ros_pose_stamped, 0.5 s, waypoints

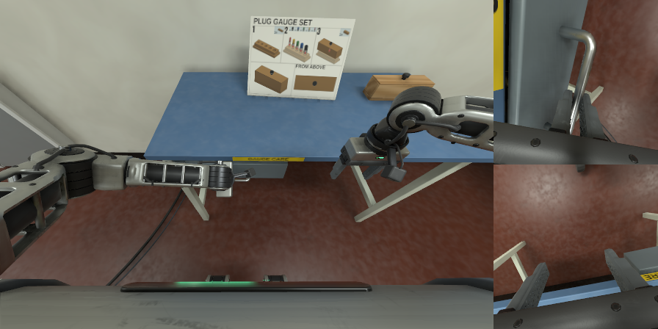R 354 -287 937, 1 -1 -100, 1 100 -1, 80. L 430 69 774, 47 -1 -88, -88 1 -47, 12. Base. Head 0 54. Camera 113 0 1321, 58 0 -81, 0 -100 0
right_pose: {position: {x: 0.3539, y: -0.2872, z: 0.9370}, orientation: {x: 0.007, y: 1.000, z: -0.003, w: 0.004}}
right_gripper: {position: 0.0798}
left_pose: {position: {x: 0.4303, y: 0.0688, z: 0.7738}, orientation: {x: -0.683, y: 0.689, z: -0.174, w: 0.170}}
left_gripper: {position: 0.0118}
base: {forward: 0.0000, left: 0.0000, turn_left: 0.000}
head: {pan: -0.002, tilt: 0.949}

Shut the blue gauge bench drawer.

right_pose: {position: {x: 0.3540, y: -0.2868, z: 0.9369}, orientation: {x: 0.005, y: 1.000, z: -0.002, w: 0.003}}
left_pose: {position: {x: 0.4418, y: 0.0678, z: 0.7767}, orientation: {x: -0.680, y: 0.692, z: -0.173, w: 0.169}}
left_gripper: {position: 0.0000}
base: {forward: 0.0003, left: 0.0000, turn_left: 0.000}
head: {pan: -0.005, tilt: 0.948}
